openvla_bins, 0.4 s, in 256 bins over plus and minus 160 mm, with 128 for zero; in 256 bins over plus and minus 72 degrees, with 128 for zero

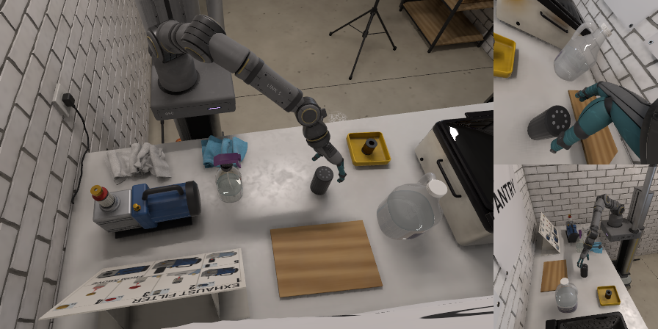R 247 11 901, 2 51 86, 73 58 -36, 81, tips 13 -10 103, 18 87 105, 4 89 105. Base. Camera 923, -2 -51 -86

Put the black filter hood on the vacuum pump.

128 136 144 129 128 128 233 128 134 130 128 122 129 128 124 128 128 128 128
